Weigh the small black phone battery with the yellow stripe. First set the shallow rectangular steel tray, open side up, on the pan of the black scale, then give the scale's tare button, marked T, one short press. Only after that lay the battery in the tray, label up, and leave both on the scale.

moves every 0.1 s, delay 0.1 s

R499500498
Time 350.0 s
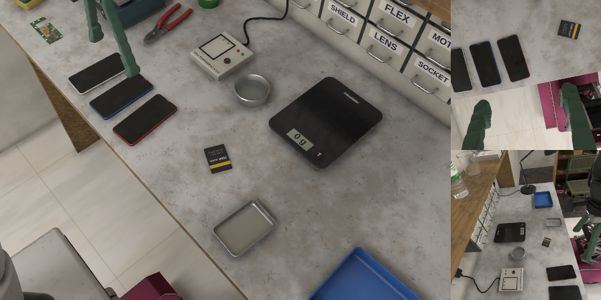C558 R450640388501600501566501425096e433538305

R500500498
R501501497
R505504493501500499500
R509507488
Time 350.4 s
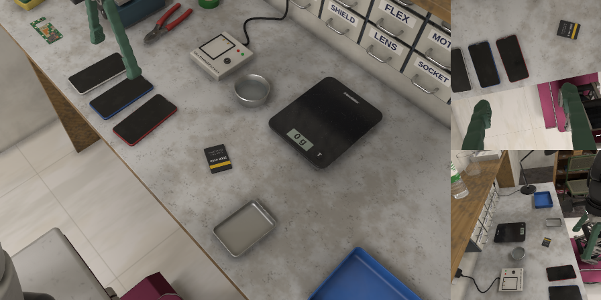C558 R451641387501600501566501425096e433538305

R514510484501500499500
R519514481501501498500
R522517479502501498500
R522519477502501498500
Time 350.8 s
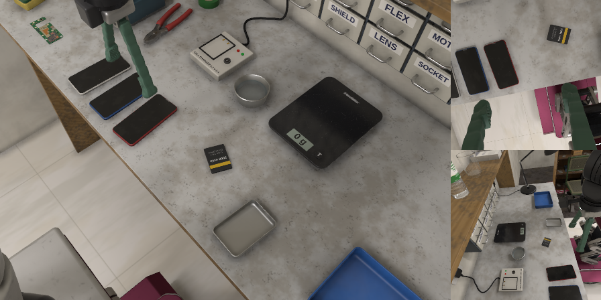C558 R458646380503600503566500424096e434537302

R524519475502501497500
R525519474
R525519474502500498500
R524519475502501497500
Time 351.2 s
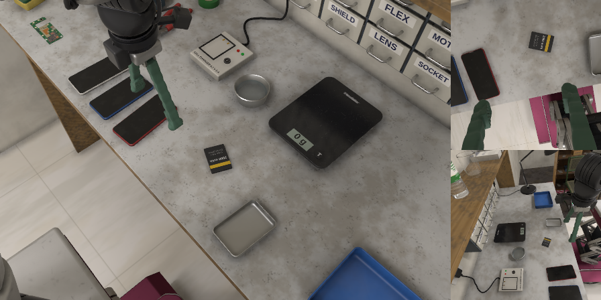C558 R469655369506600506565501424096e437536298

R524519474501501497500
R524519474501501497500
R524519475502501497500
R524519475502500497500
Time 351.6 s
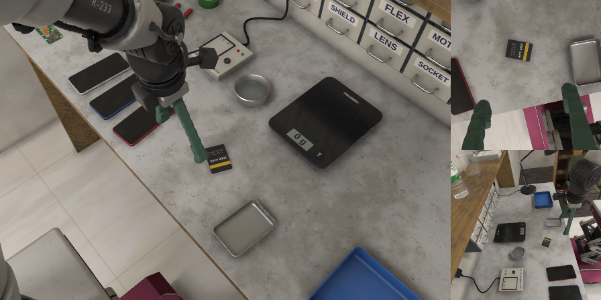C558 R480664358509599508564500423096e440535296

R524518475502500497500
R525519475
R526520475502501498500
R526521476502501497500
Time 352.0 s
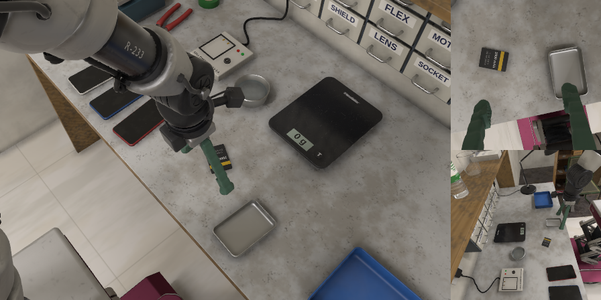C558 R491673348512599511564501423096e446536297

R524520476501501497500
R522518477501501497500
R519515480
R514511484501500498500
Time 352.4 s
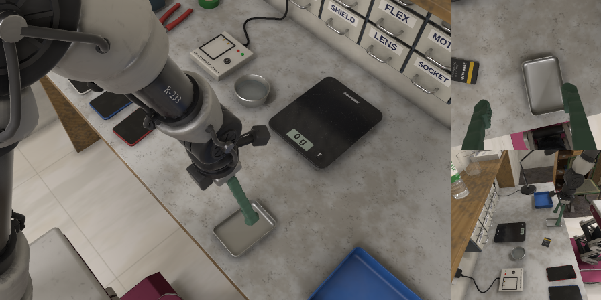C558 R502681338516598513563500422096e455539298

R510508489
R506506493501500499500
R504503496
R501500498
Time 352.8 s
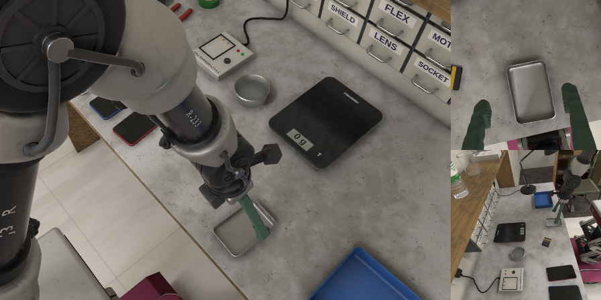C558 R506685333517597514563500422096e462541297

hold
hold
hold
hold
hold
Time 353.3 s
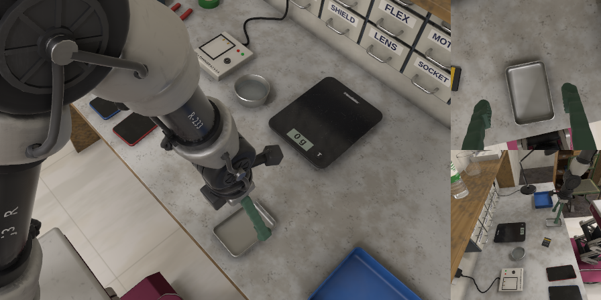C558 R507685333517597514563500422096e462541297

R498499498
hold
hold
hold
R499501499
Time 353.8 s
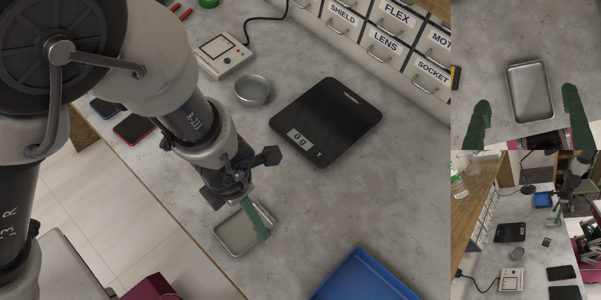C558 R506685333517597514563500422096e462541297

R499503499
R500507500
R500510501
R500515500500501500500
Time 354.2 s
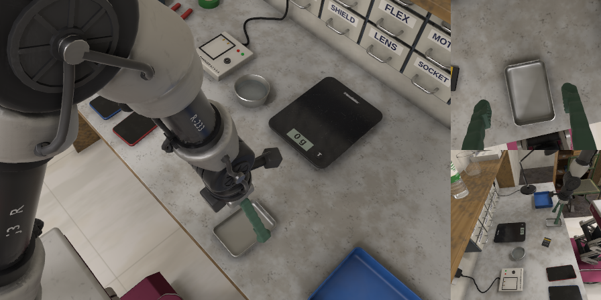C558 R506687333517597514563500422096e464542298

R500518500
R501520500
R501519501
R501516501
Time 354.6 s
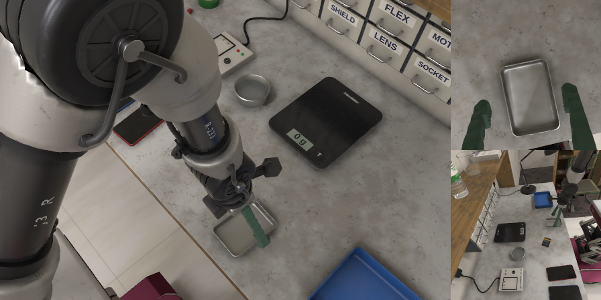C558 R507695334517598514562500422096e470547303

R501511500
R500507499
R499504499
hold
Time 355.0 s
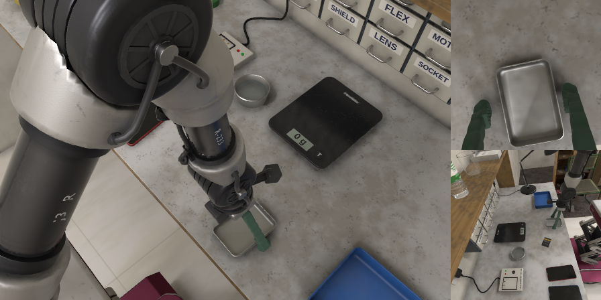C558 R508700334517598514562500422096e474551306

hold
R499499499500500500488
hold
hold
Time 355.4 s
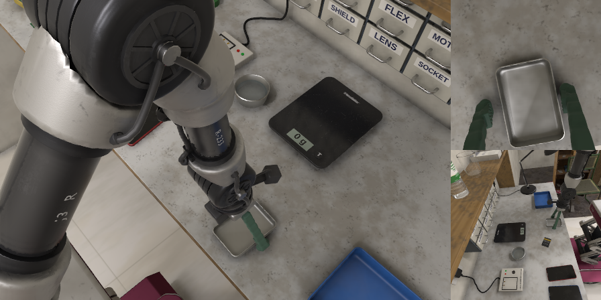C558 R507701334517598514562500422085e475551307

hold
R500499499501500500491
hold
hold
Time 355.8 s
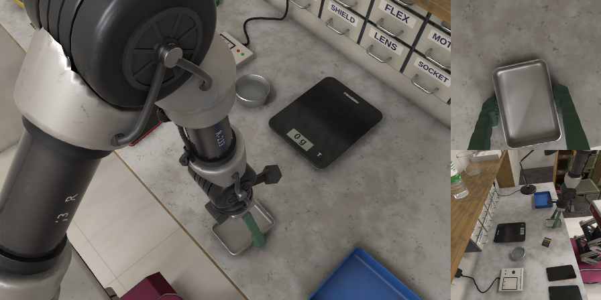C558 R508701334517597514562501422075e475551306

hold
R498500500500500500490
hold
hold
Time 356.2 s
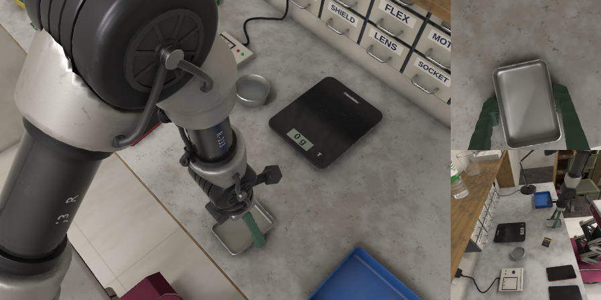C558 R508701334517597514562501422074e475551306

R499500499
hold
hold
hold
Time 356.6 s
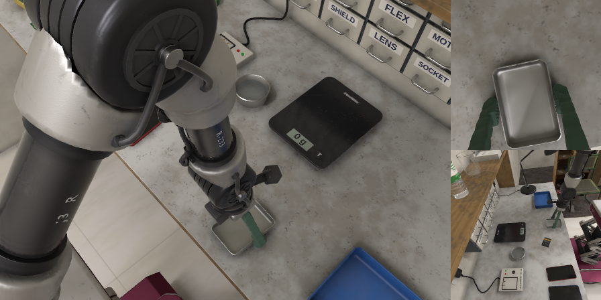C558 R508701334517597514562501422073e475551306

hold
R500497499
R500494498
R500489498
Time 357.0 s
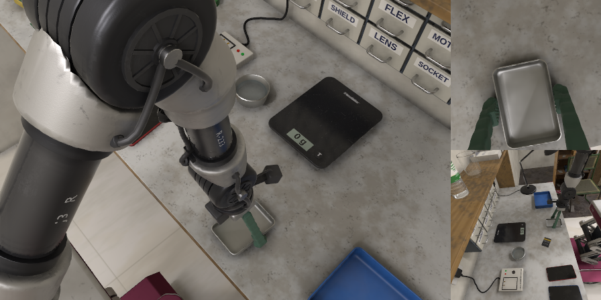C558 R508700334517597514562501422073e475551306

R500485499
R502479501
R504476506
R509479514
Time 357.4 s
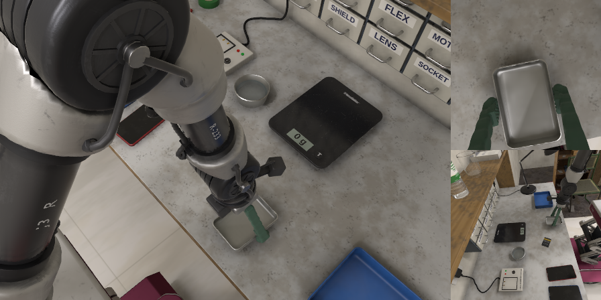C558 R509693334517597515562501422073e471547302

R514486521
R519493525
R521497526
R521498526500499499500
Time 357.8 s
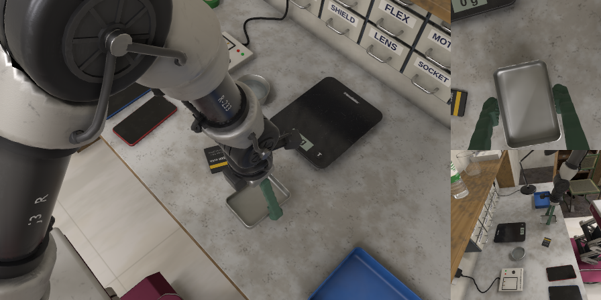C558 R516688344517598514562501422073e468546303

R520499526
R519499526
R519500526
R520499526
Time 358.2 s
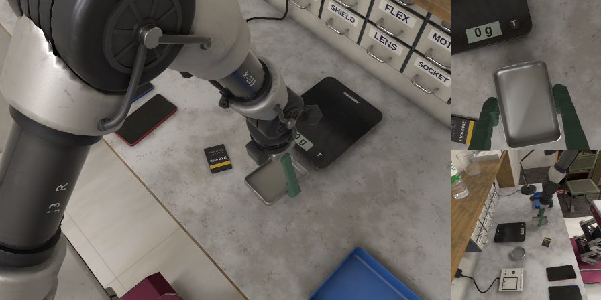C558 R525688356517598514563500422073e471551309

R520499526501499499500
R520499525
R520500526
R520500527
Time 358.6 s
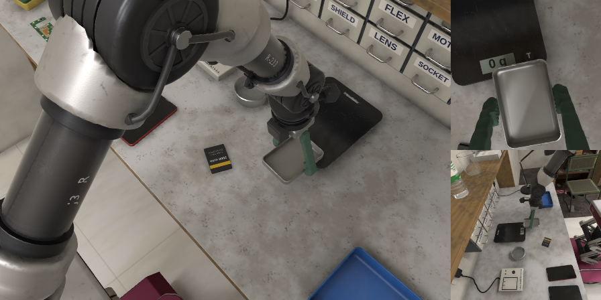C558 R534688367517598514564500423073e475557315

R520499527500499500500
R520498527
R519497526
R518498525501499499500
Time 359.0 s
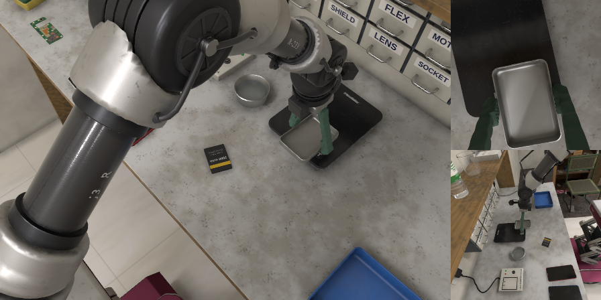C558 R544688379516598514564500423073e480565322

R518499525
R519499525
R518498525
R516500523
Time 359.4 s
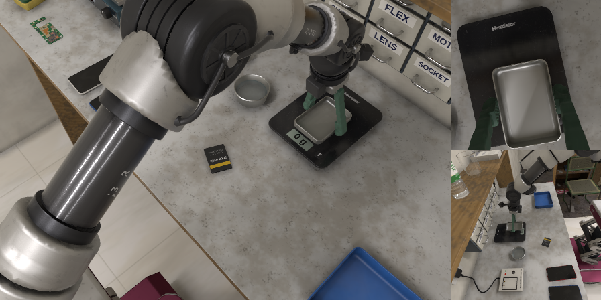C558 R553688390516598514565500424073e485574327

R514503520
R510507513
R505510506
R501509501
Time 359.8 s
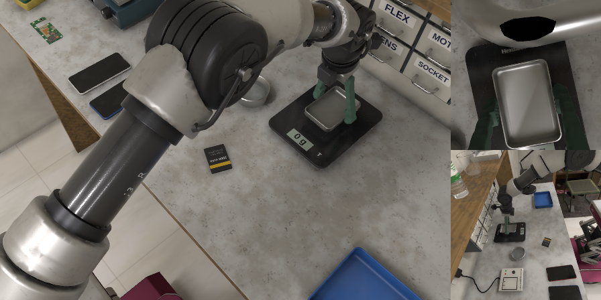C558 R558690398516598514565500424073e489584332

R500505500
R499502499
hold
R498499498
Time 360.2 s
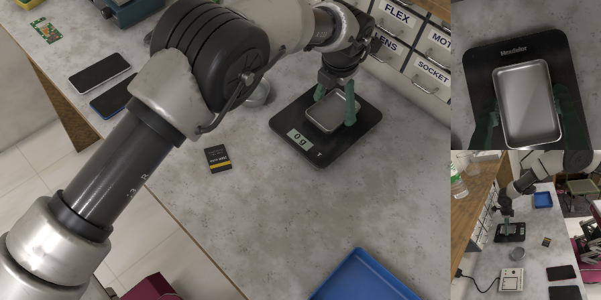C558 R559693399517598514565500424073e490587333

hold
hold
R498500499
R498501499
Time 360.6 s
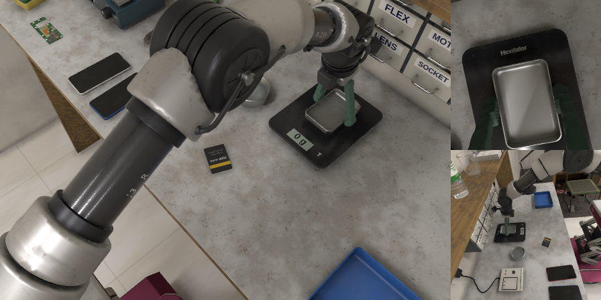C558 R559693399517598514565500424073e490587333

R497501499
R497501499
R497501499
R497502499
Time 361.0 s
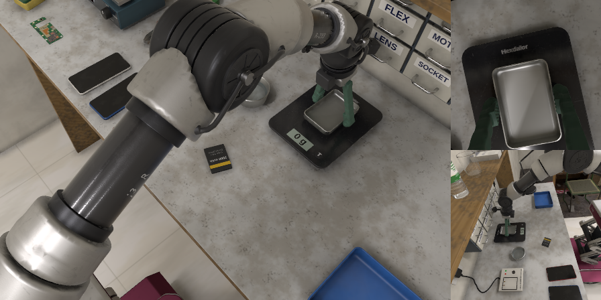C558 R559694399517598514565500424073e490587333

R498502499
R499502499
R499501499
R498501499
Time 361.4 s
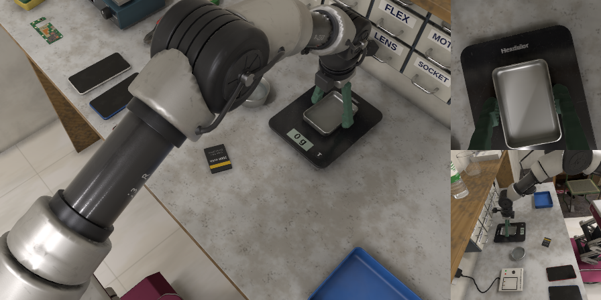C558 R558696399517598514565500424073e490588334

R498501498
R499502498
R499501498
R498499498
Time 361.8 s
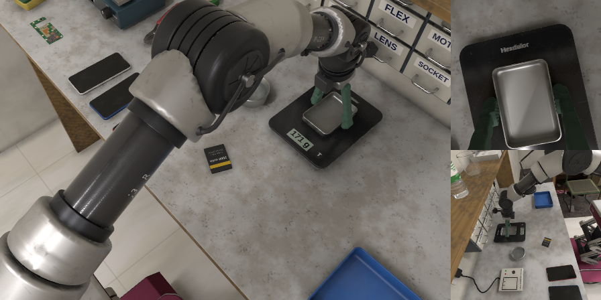C558 R558696399517598515565500424073e490588334

hold
hold
hold
hold
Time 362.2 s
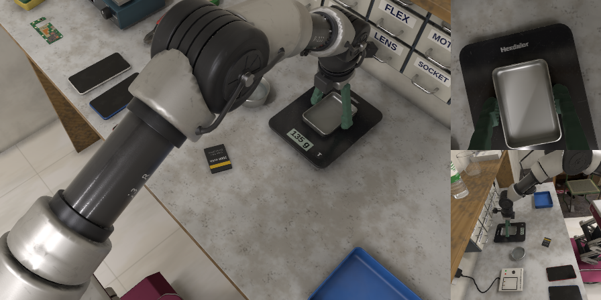C558 R558696399517598514565500424073e490588334

hold
R499499498500500500514
R500499498500500500508
hold
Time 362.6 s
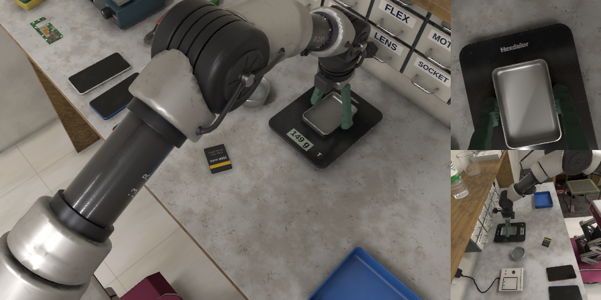C558 R558696399517598514565500424080e490588333

hold
R498499499500500500509
hold
hold
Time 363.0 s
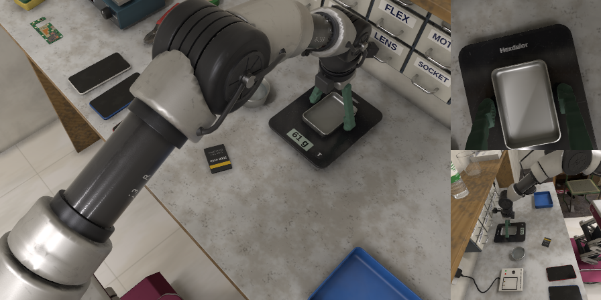C558 R558696399516598514565500424090e490588333

hold
hold
hold
R498497498
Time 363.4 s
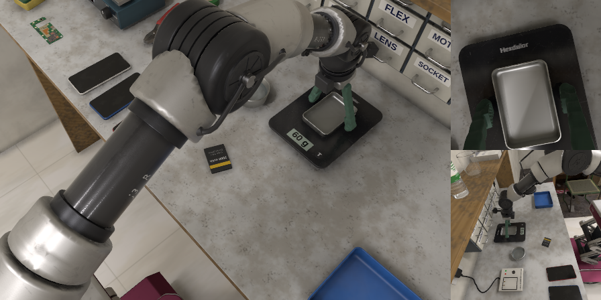C558 R558696399516598514565500424091e490588334

R497494497
R497490497
R496483496
R495479495
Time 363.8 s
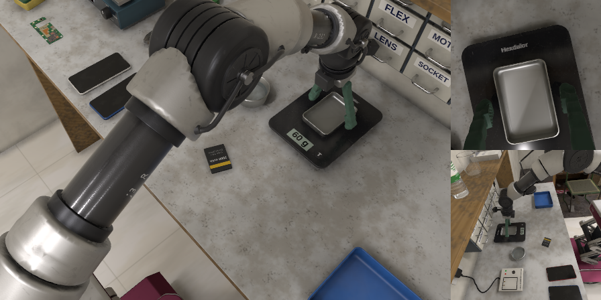C558 R558694399517598515565500424091e490587333

R495482495
R496489497
hold
R498498499
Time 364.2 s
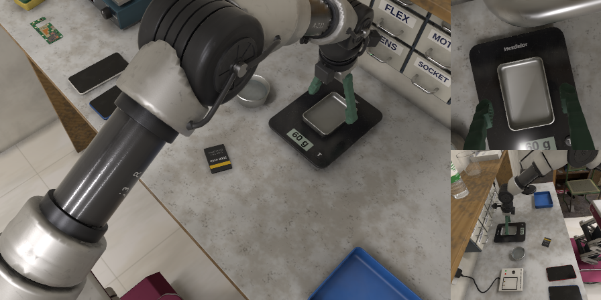C558 R557687398517598514565500424091e488582331

R498499498
hold
R499499498500500500496
R498499497
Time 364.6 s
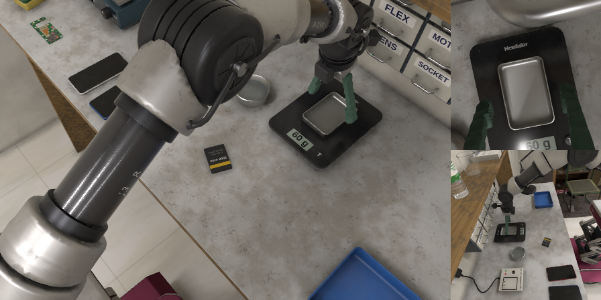C558 R556687398516598514565500424091e487581331

R497499494499499500486
R497498490499499501500
R496498486499500502477
R495498482498500503500
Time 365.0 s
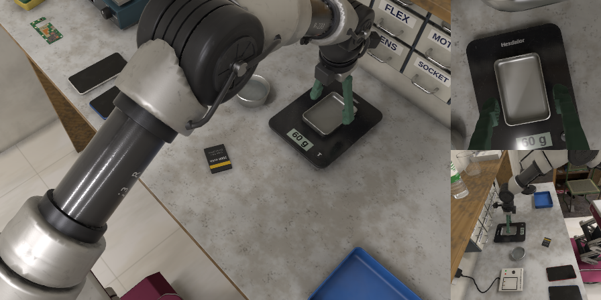C558 R556687395515598513566500424069e488580330

R493498479497500503466
R493499476496500504500
R492499473496500504462
R491500473497499504500
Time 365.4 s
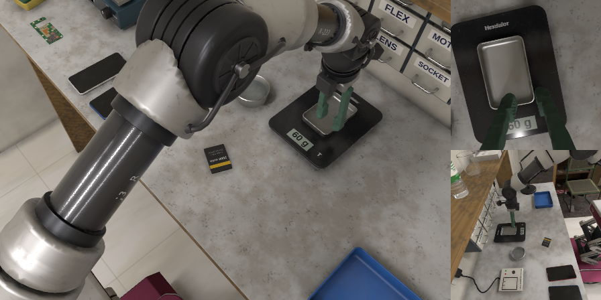C558 R553687386510599509566500424021e488577327

R490501473497499504500
R492502475496500504500
R494504480496500504500
R496509488497500503500
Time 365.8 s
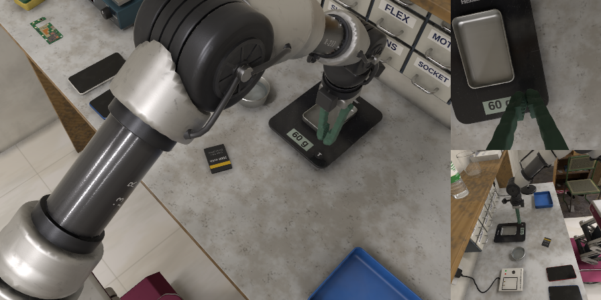C558 R550688376505600505566500425000e489573323

R498511494498500502500
R498508498
R498504499
hold
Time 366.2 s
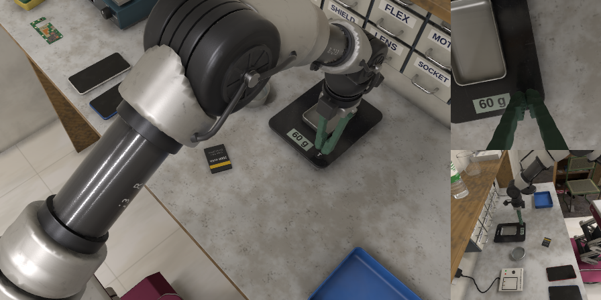C558 R549692373502600502566500425000e490575323

hold
hold
R498500498
R498502498
R498503498
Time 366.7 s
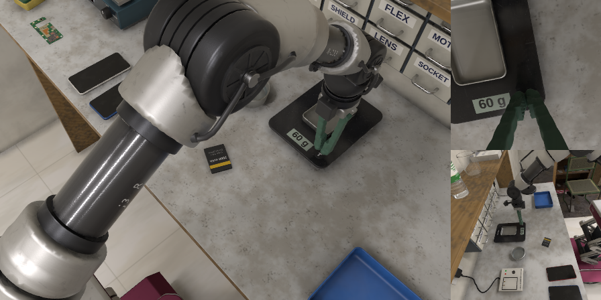C558 R549693373502600502566500425000e490576323

R498503499
R498503499
R498504499
R498504498
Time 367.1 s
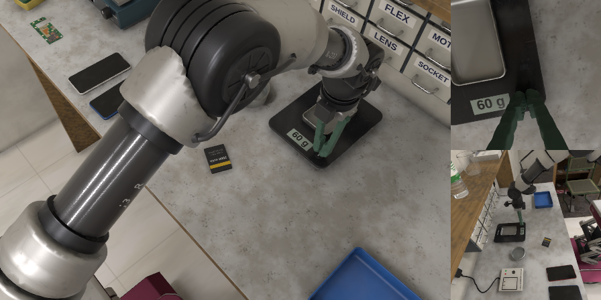C558 R549694373502600502566500425000e491576324

R498503498
R499501499
R499501499
R499501499
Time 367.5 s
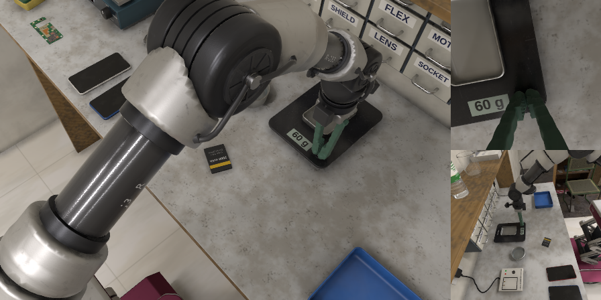C558 R549696373502600502566500425000e491577324

R500502498
R500501499
R499501499
R498502499
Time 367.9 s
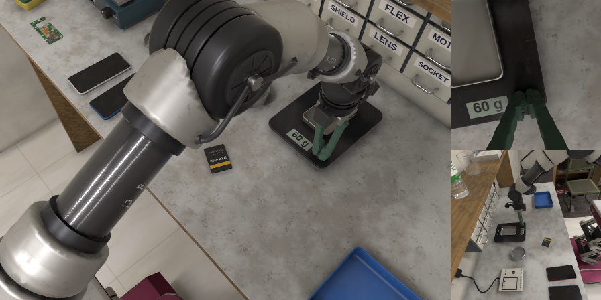C558 R549697373502600502566500425000e491578324

R499503499
R498499499
hold
hold
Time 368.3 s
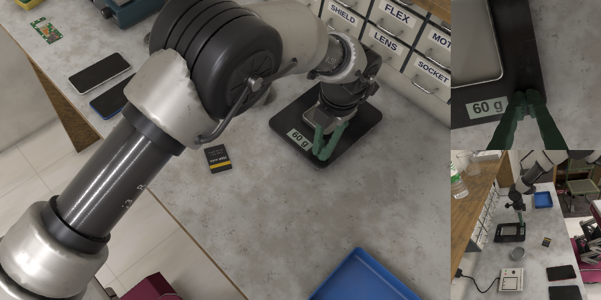C558 R549697373502600502566500425000e491578324

hold
R499500499
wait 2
R499495499
R500489499
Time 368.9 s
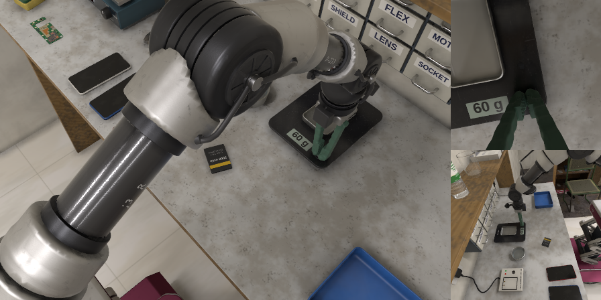C558 R549697373502600502566500425000e491578324

R500482499500500500500
R498478499
R498483499
hold
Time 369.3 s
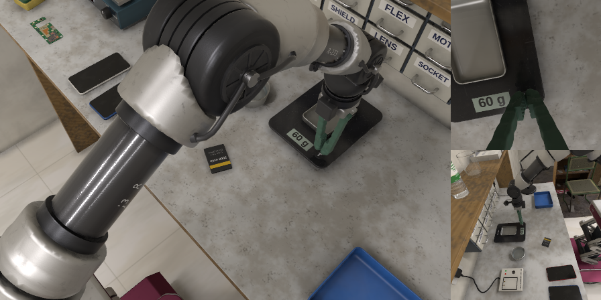C558 R549691373502600502566500425000e490574323

hold
hold
R498499499
hold
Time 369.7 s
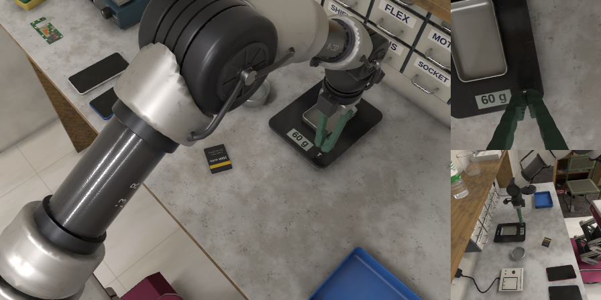C558 R549689373502600502566500425000e490574322

hold
hold
hold
hold
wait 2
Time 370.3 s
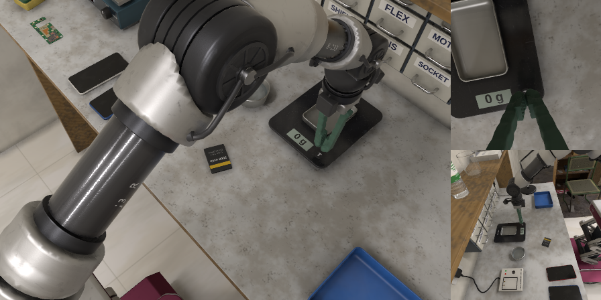C558 R549689373502600502566500425000e489574322

hold
hold
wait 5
R497498499500498500500
R494498499500497500500
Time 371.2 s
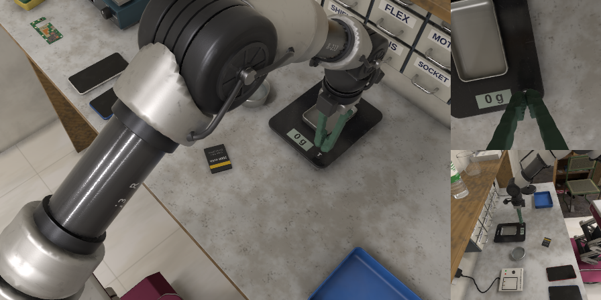C558 R549689373502600502566500425000e489574322

R490498499500495500500
R487499499500493500514
R482499498500490500507
R478499498500488500510
